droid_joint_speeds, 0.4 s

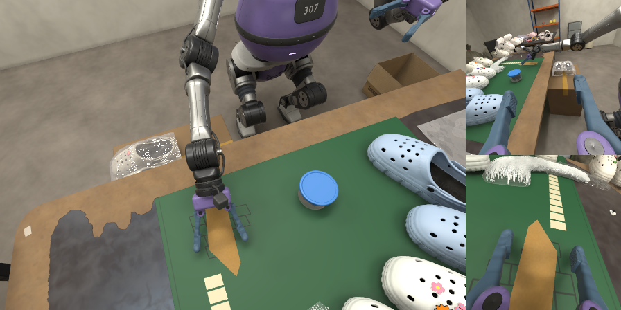R joints 49 32 -21 40 -137 32 -8, 755 -533 30, 82 -12 -57, -14 -99 0, 100. L joints 15 23 -7 125 -91 72 -32, 417 93 228, 20 -96 -19, -97 -22 11, 100. Torso joints 69. Camera 872 -514 601, -50 13 -86, 34 94 -5

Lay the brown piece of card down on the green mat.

[-0.28, 0.28, 0.08, 0.83, -0.20, 0.43, 0.50, 0.00, 0.00, 0.00, 0.00, 0.00, 0.00, 0.00, 0.00, 0.00, 0.000]
